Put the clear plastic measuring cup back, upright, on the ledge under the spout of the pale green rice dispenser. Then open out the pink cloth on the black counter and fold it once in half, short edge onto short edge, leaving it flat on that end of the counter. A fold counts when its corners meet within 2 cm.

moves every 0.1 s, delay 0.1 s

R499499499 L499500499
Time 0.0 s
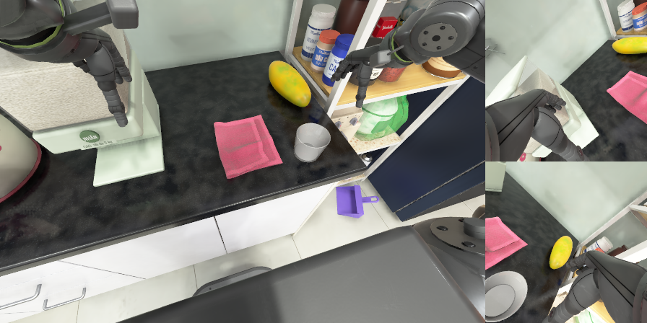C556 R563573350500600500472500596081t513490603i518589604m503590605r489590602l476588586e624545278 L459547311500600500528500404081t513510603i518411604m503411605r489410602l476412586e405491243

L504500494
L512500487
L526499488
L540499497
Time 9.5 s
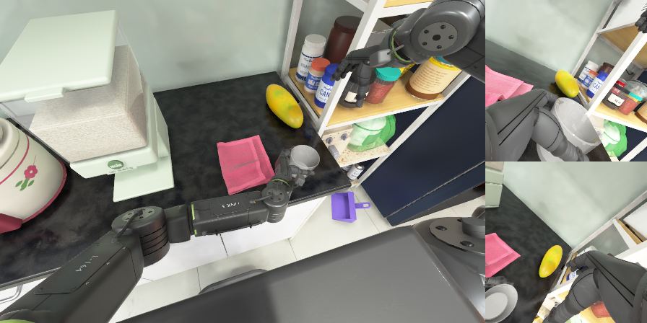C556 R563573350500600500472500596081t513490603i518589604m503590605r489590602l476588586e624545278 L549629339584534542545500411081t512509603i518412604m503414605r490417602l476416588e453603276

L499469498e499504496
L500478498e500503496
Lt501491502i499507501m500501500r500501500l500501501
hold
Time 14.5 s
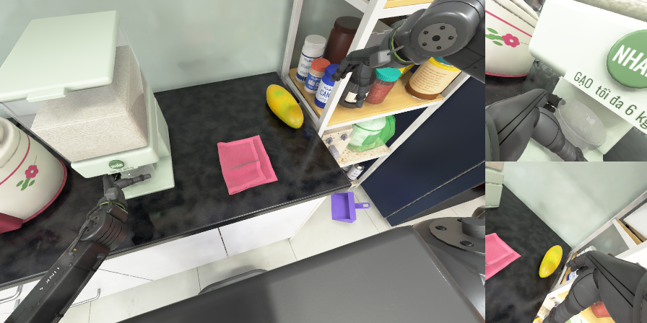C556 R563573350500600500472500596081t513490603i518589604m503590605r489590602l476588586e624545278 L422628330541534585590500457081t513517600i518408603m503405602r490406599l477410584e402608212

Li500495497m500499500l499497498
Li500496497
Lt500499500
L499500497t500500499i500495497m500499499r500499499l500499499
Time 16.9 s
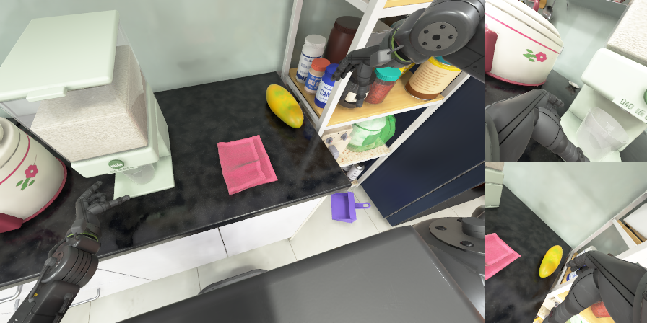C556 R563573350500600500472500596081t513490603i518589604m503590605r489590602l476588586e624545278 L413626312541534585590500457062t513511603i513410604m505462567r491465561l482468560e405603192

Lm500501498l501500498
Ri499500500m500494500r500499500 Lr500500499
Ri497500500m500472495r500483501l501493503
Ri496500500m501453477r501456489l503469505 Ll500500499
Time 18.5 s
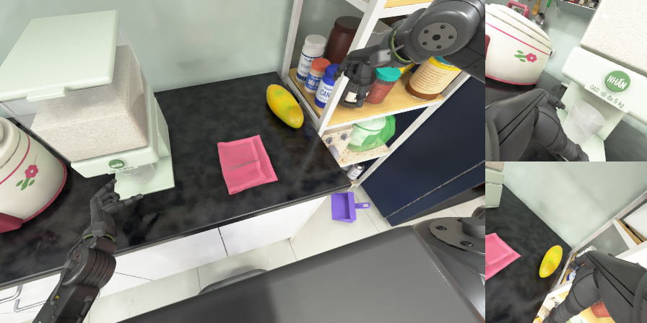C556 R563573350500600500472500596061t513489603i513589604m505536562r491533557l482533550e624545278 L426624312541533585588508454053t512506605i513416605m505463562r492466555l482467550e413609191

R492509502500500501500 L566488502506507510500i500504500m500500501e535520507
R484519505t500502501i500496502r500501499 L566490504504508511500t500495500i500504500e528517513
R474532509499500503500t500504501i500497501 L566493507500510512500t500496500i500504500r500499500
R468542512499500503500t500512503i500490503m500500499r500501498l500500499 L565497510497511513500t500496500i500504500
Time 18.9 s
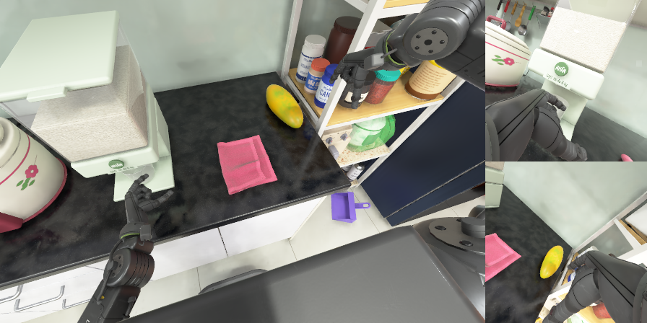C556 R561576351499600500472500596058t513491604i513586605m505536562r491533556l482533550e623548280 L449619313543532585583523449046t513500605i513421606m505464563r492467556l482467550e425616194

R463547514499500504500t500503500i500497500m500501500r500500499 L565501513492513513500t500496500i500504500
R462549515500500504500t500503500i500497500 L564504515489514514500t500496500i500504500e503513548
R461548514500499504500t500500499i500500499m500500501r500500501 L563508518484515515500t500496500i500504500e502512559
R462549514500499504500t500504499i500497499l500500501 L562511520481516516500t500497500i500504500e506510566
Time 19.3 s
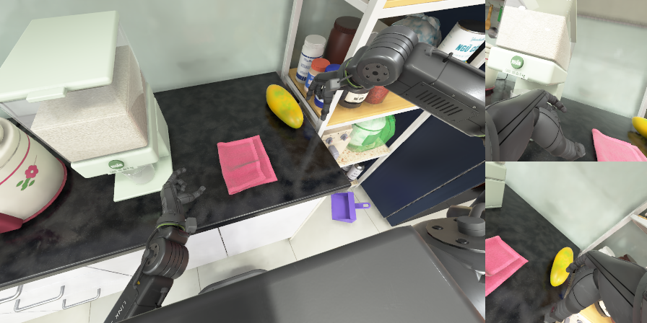C556 R549591356495600498472501596048t513498605i513580606m505537562r492534555l482533550e617562290 L472619317548544576571531437038t513496605i513426606m505464563r492466556l482467550e430621205

R461549514499499504500t500503500i500497500 L561514522479517516500t500497500i500504500e515507571
R462549514499500504500t500505500i500494500 L561515523477518516500t500497500i500504500e523502573
R462549514499500504500t500504500i500495500 L561515524477518517500t500497500i500504500e531496573
R462548514500500504500t500506500i500494500 L562515524476518517500t500496500i500505500e538490573
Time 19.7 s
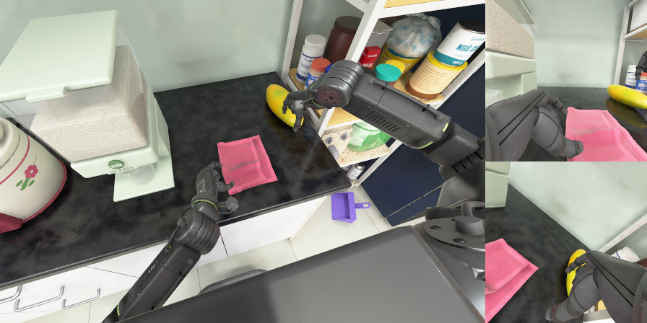C556 R536608361490599496471501596042t513502605i513576606m505537563r492534556l482533550e608576296 L493624324549568555553527419032t512492605i513431606m505464563r492466556l482467550e435624228

R462548514500500504500t500510500i500496500 L562515524476517517500t500496500e542483572
R464547513500500504500t500510500i500495500 L560515523477517516500t500496500i500503500e538474575
R469540511500500503500i500495500 L551513520480514514500t500499500m500500499e530469568
R476531508500500503500t500502500i500495500 L539510516485511511500t500495499i500507499m500500498r500500499e522469555
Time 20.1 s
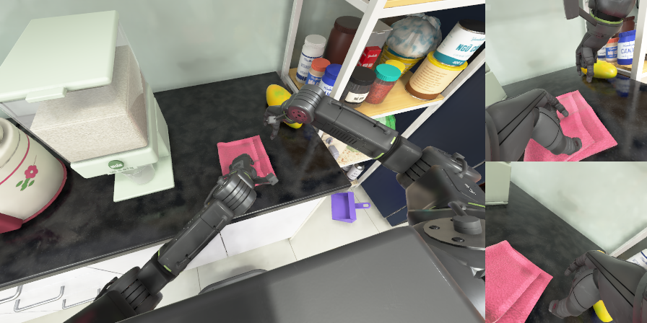C556 R523625366486599495471501596029t513511605i513570605m505537563r492534556l482533550e596588300 L515630332541588524531511406025t512487605i513436606m505464563r492466556l482467550e449620252

R485517505 L522506509490507507500t500498500i500501500m500500499r500501500e513478534
Rt500514497i501484497m500500498r500500498l501500498 L509502503i500499500e506488517
R498501499t500501500i500498500m500500499r500500499l501500500 Lm500500501
hold
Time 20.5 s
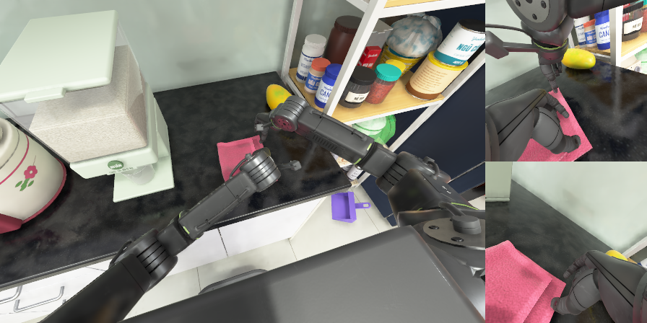C556 R517634368483598494470500596020t513516604i513562605m505537562r492534555l482533550e590593301 L525633335533594507521500402021t513485604i513438605m505464562r492467556l482467550e454612266

Rm500500501r500500501l500500501 Lr500499500
hold
hold
hold
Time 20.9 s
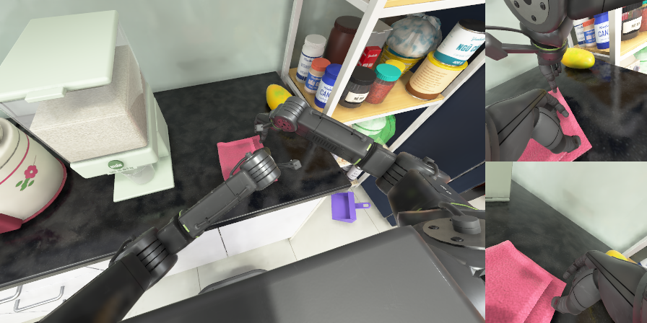C556 R517634369483598495470500596022t513515605i513563605m505536562r492534556l482533550e590593301 L525633335533594507521500402022t513485605i513437605m505464562r492466556l482467550e454611266

R499498499
hold
hold
hold
R499508498 L500509499e496498502
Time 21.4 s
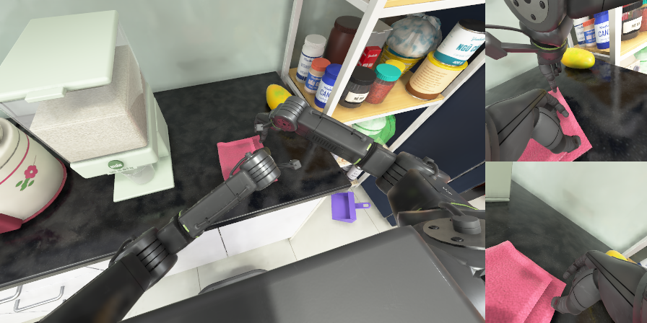C556 R517633369483598495471500596022t513515605i513563605m505536562r492534556l482533550e590593301 L525633335533594507521500402022t513485605i513437605m505464562r492466556l482467550e454611266

R499517498 L499517498e491497505
R499522498 L499522498e489495507
R499520499 L498520499e489494508
R499513499 L499513499e493495506
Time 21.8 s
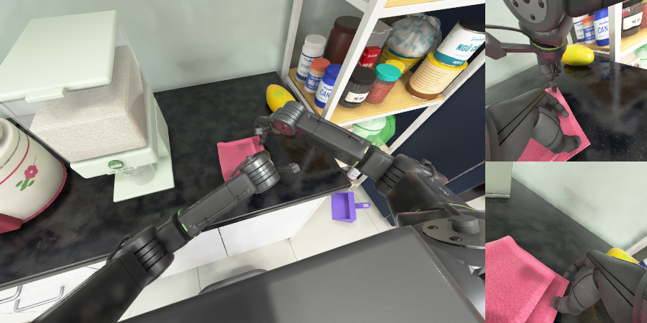C556 R517638369483598495470500596022t513515605i513563605m505536562r492534556l482533550e589594300 L525638335533594507521500402022t513485605i513437605m505464562r492466556l482467550e452611267

L499506499e496497504
hold
Ri499501500 Li499500500
hold
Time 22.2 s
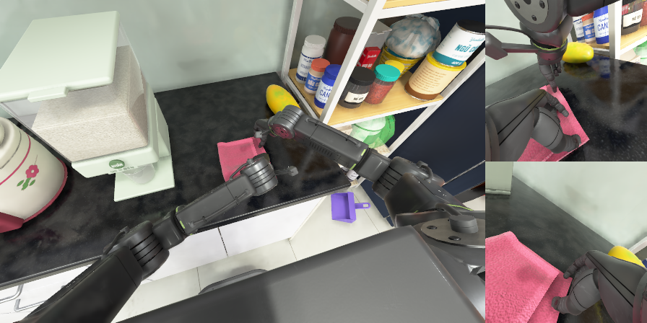C556 R517640369483598495470500596022t513515605i513563605m505536562r492534556l482533550e589595301 L525640336534594507521500402022t513484604i513436605m505464562r492466556l482467550e450609270

Rt500504500i500497500 Lt499498500i499502500
Rt500505500i500495500 Lt499496500i499505500
hold
Rt500505500i500495500 Lt499496500i500505500
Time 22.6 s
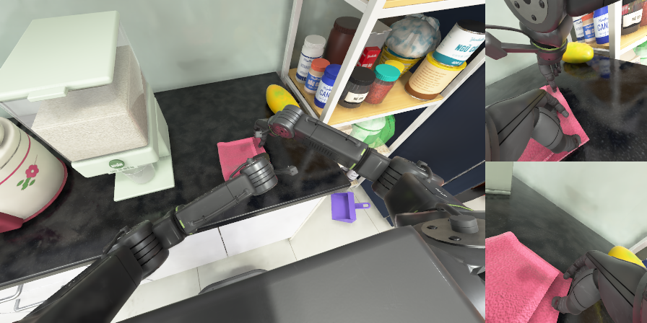C556 R516640369483598495470500596020t512516605i513561605m505536562r492534556l482533550e589595301 L525640336534594507520500402020t513483604i513437605m505464562r492466556l482467550e450609270

Rt500505500i500495500 Lt499496500i500505500
Rt500506500i500494500 Lt499496500i500506500
Ri500494500 Lt499496500i500501500
Rt500501500i500494500 Lt499496500
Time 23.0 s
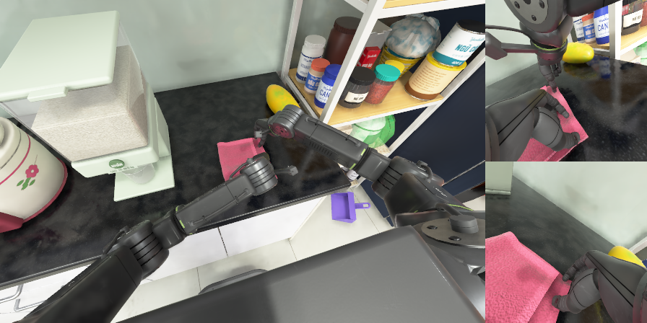C556 R516640369483598495470500596017t513517605i513557606m505536562r492534556l482533550e589595301 L525640336534594508521501402016t514480605i513439606m505464562r492466556l482467550e450609270

Ri500494500 Lt499496500
Ri501493500 Lt499495500
Ri501493500
Ri501493500 Lt498496500
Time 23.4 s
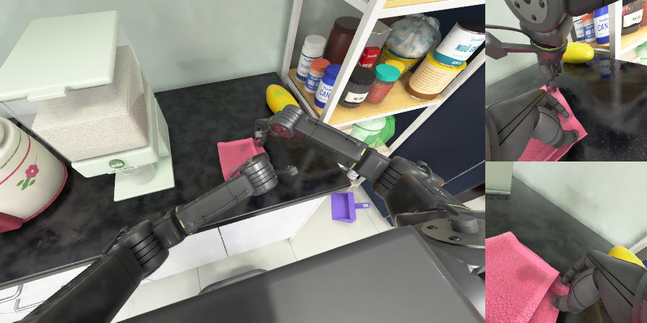C556 R516640369483598495470500596014t513517605i513550606m505536562r492534556l482533550e589595301 L525640336534594508521501402013t514476605i513438606m505464562r492466556l482467550e450609270

Ri501493499 Lt498495500
Ri501493498
Ri501493498 Lt498495500
Rt500511498i501493497m500500499r500500499l500500499 Lt498495500
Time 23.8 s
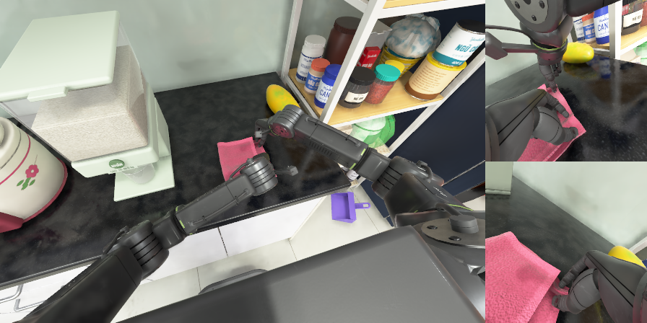C556 R516640369483598495470500596010t513517605i514543605m505536562r492534556l482533550e589595301 L525640336534594508521501402009t514473605i513438606m505464562r492466556l482467550e450609270

Rt501519495i502487494m500500497r500500497l500500498 Lt498494500
Rt502526492i504482490l501500498 Lt498494499
Ri503484491m500500497l501500498 Lt498493499
Rm500500497r500500498l501500498 Lt498494499
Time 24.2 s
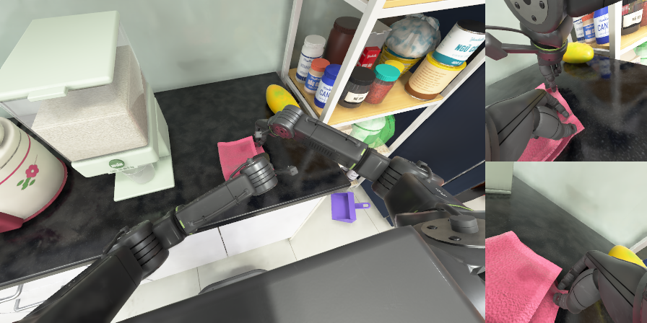C556 R516640369483598494470501596003t513521604i515536603m505537560r492534553l482533548e589595301 L525640336534594508521501402003t515466605i513437606m505464562r492466556l482467550e450609271

Rr500500498
Rt501524493i503484491m500500497r500500498l500500498 Lt499496500
Rt502524492r500500498l500500498 Lt500493497i501510498m500500499r500500499
Rt502525492m500500498r500500498 Lt501485493i502518495m500500497r500500497l500500498
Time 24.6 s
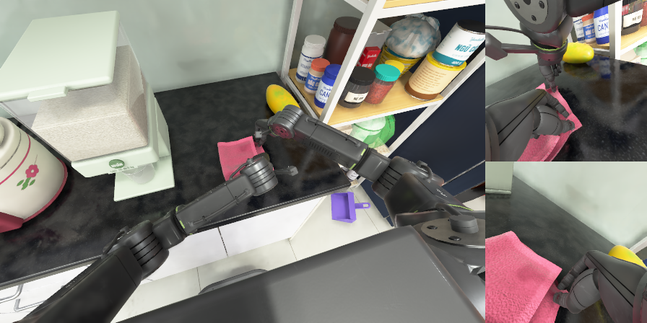C556 R516640369483598494470501596003t513521604i515536603m505537556r492534551l482533546e589595301 L525640336534594508521501402000t514461605i513438606m505464562r492466556l482467550e450609271

Rt502527492i504482489m500500498r500500498l500501498 Lt501479490i503526492l501500498
R500502500r500501498 L500503498m500500497
R500500500t502527491m500501498 L500500498m500500497r500500498l501499498e497496505
R498494500t502527491l500501499 L498494497t501485492r500500498e492491510
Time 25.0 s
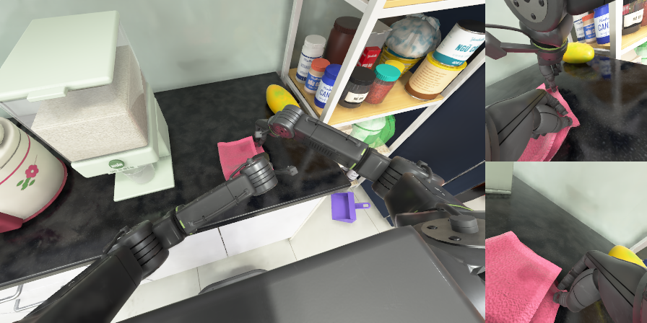C556 R516640369483598494470501596002t513522605i515536603m505537554r492534548l482534544e589595301 L525640336533594508521501402000t514454602i513440605m505463559r492466553l483467548e450609270

R496485499t502527491r500501499 L496486497m500500497r500500498l500500498e487486515
R493473498 L493474496r500500498l500500498e483480520
R491465496 L492465495m500500497r500500498e481474524
R492465496r499501499 L492465495r500500498l500500498e482472523
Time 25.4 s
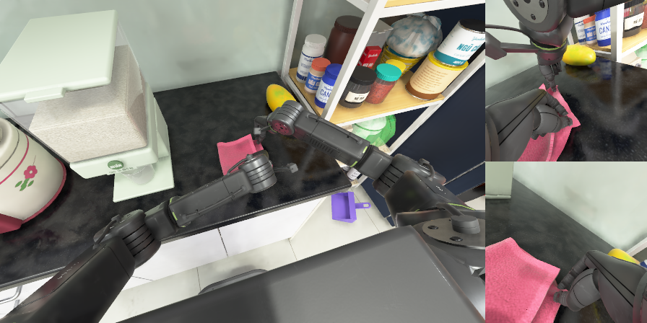C556 R515635368483598494471500596002t513523605i515537603m505538553r492535548l482535543e589594301 L523635335533594507521500402000t514455602i513441605m505463557r492466550l482467545e446605273

R493471497t502527490 L493472496m500500498r500499498l500499499e483468524
R496482498 L496483497m500500498l500499499e488475518
Lm500500498e493485511
R499496499 Lm500500498r499499499l500499499
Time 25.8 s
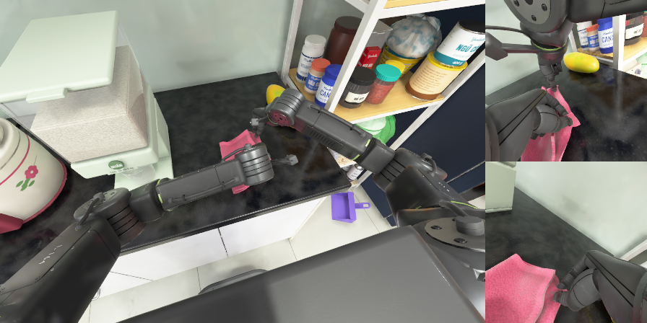C556 R513627367483598495471500596002t513523605i515537603m505538553r491536547l482535543e589592303 L521626334533594507521500402000t514455602i513441605m505462555r492465548l482466544e440596282

Lm500500498
hold
R498497499 L498497498r500499499e498496503
R492488497500501500500 L492488497500502502500e488475514
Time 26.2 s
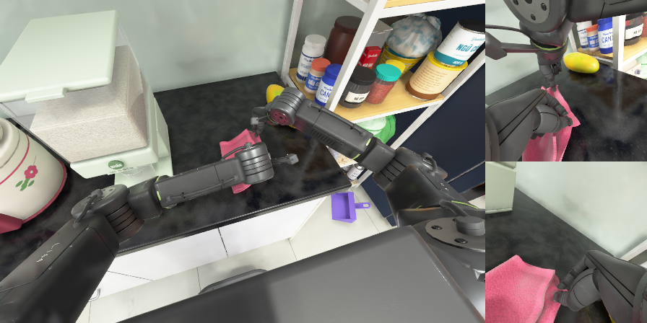C556 R513626367483598495471500596002t513523605i515537603m505538553r491536547l482535543e589592303 L521626334533594507521500402000t514455602i513441605m505462553r491465547l482465543e440594283

R484476495 L484476495499504505500e478452524
R475461492500502501500e486486519 L475462492498507508500e470431528
R468451490500503501500e485474527 L468452489498509510500e468422524
R465445489499503501500e483463532 L464446488497510511500e468418516
